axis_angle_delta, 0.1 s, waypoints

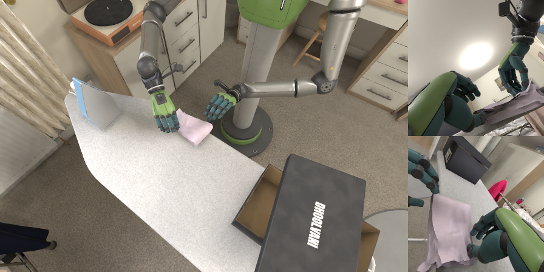R 616 -100 900, 18 25 -95, 56 77 31, 16, tips 15 32 125, 21 62 126, 4 62 125, -13 62 122, -27 65 109. L 521 -3 907, 97 -10 -24, -24 0 -97, 32, tips 15 -24 124, 21 -70 126, 4 -70 125, -13 -71 122, -27 -73 109. Camera 900 217 1588, -39 -25 -89, -51 86 -2

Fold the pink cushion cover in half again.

right position: 0.0 -0.1 -0.1; gripper: 1.5; thumb: 0.0 -0.1 -0.1; index: 0.0 0.0 0.0; middle: 0.0 -0.1 0.0; ring: 0.0 0.0 0.0; little: 0.0 0.0 0.0
left position: 0.0 0.0 0.1; rotation: 0.99 -0.17 -0.01 0.6; gripper: 3.1; thumb: 0.0 0.0 0.0; index: 0.0 0.1 0.0; middle: 0.0 -0.1 0.0; ring: 0.0 0.0 0.0; little: 0.0 -0.1 0.0
